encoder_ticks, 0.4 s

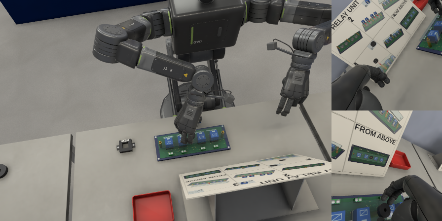R joints 133 28 -119 110 80 -84 113, 516 -147 73, 0 0 -100, 81 -59 0, 31, tips 14 24 124, 24 69 126, 6 70 126, -10 42 61, -22 40 55. L joints 108 59 -77 121 82 -75 39, 472 184 121, 0 -1 -100, -91 42 -1, 67, tips 15 -6 124, 24 -88 125, 7 -88 126, -10 -40 66, -21 -39 60. Torso joints 189. Base. Camera 940 -234 923, -54 1 -84, 14 99 -8
3562,2370,695,3300,2959,1092,3339,31,14,24,124,24,69,126,6,70,126,-10,42,61,-22,40,55,3273,2724,1169,3422,2977,1192,2490,67,15,-6,124,24,-88,125,7,-88,126,-10,-40,66,-21,-39,60,189,0,0,2048

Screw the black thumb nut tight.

3546,2564,714,3360,2925,1406,2738,31,14,23,124,24,69,126,7,70,125,-10,41,65,-22,40,59,3274,2724,1169,3421,2977,1191,2490,67,15,-6,124,24,-88,125,7,-88,126,-10,-40,66,-21,-39,60,188,0,0,2048
